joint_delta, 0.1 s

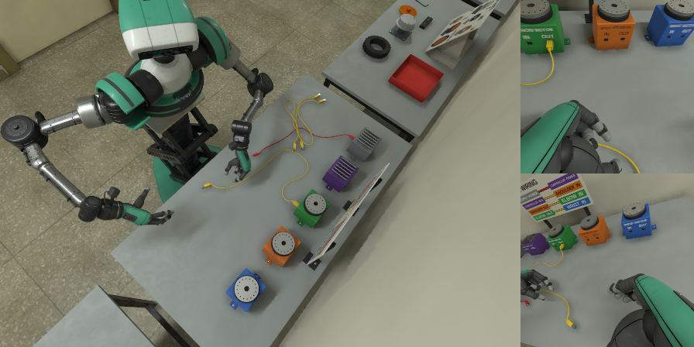R joints 94 119 -95 120 135 -57 12, 327 -353 190, -14 81 -57, 96 -4 -29, 96, tips 15 -12 123, 21 106 124, 4 106 125, -13 107 122, -28 104 102. L joints 49 26 -57 116 43 -80 91, 419 -74 89, -26 -59 -76, -92 -9 38, 14, tips 15 -27 124, 15 -68 126, 6 -44 74, -10 -40 66, -22 -40 59. Torso joints 258. Base. Camera 770 -453 1207, -22 38 -90, 77 64 9

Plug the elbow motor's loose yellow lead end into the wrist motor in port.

Rt500500500 L490503467528464546447499t500500500i500500500m500500500l500500500 B500500500
